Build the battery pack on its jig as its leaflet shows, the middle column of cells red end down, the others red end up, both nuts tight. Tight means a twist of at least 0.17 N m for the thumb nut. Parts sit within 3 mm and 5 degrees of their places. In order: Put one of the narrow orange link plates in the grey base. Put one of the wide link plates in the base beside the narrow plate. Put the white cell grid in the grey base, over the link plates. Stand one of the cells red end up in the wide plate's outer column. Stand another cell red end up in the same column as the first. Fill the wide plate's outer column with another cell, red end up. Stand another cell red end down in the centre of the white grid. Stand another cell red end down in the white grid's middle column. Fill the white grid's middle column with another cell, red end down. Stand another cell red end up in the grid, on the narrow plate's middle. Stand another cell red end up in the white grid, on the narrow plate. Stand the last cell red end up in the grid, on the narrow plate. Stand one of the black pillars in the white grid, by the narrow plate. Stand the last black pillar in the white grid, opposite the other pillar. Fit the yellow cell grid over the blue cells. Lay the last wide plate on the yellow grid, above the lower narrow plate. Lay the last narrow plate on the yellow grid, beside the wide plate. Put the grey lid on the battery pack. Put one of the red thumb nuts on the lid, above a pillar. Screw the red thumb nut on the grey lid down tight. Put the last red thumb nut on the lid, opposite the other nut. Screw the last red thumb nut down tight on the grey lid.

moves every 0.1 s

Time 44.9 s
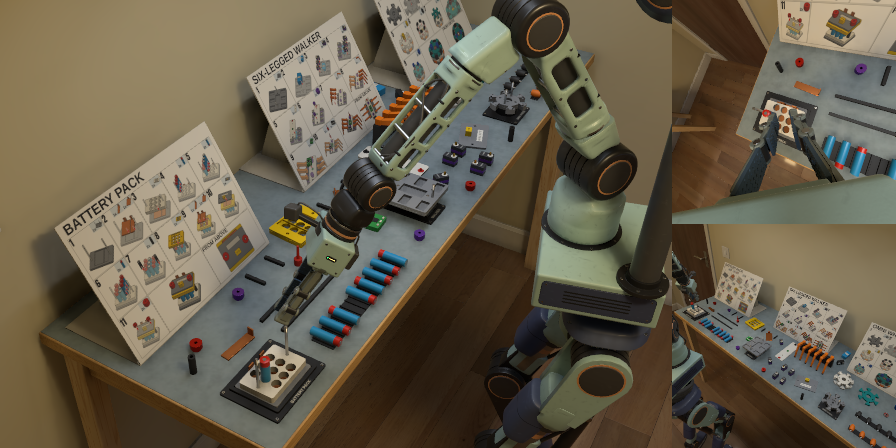C537 R477757519453587487496513599021e570635548

R509505520497507481500
R510507519496506481500
R509507519496506482500
R509507519497507482500
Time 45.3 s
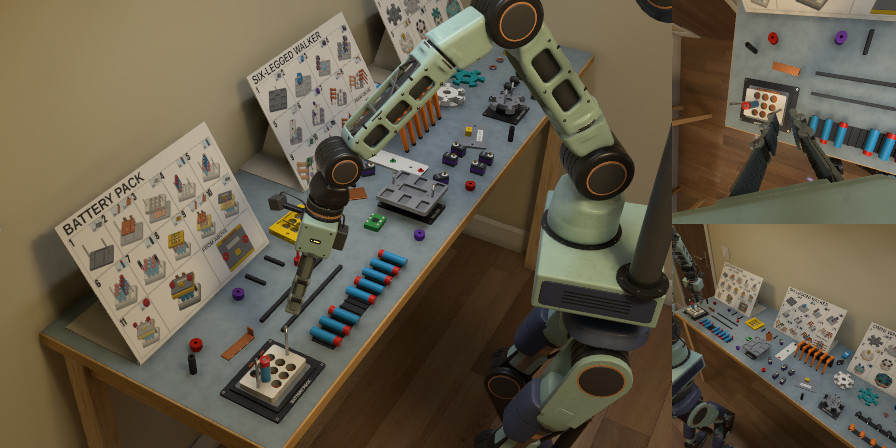C537 R480759527477596486510516598021e563637559

R510507518497507481500
R510509518497507481500
R509511520497507482500
R509512520497507482500
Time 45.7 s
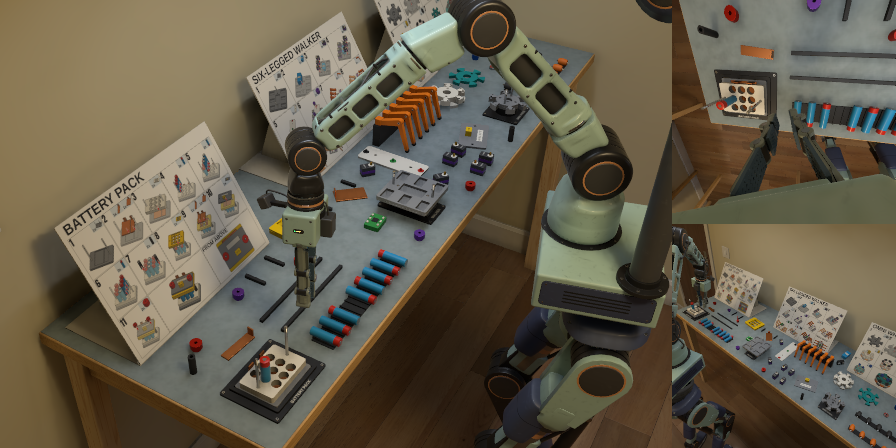C537 R485763535502599483525516596021e555643564

R510513519497507482500
R509513519497507482500
R509513520497507482500
R509512519497507482500
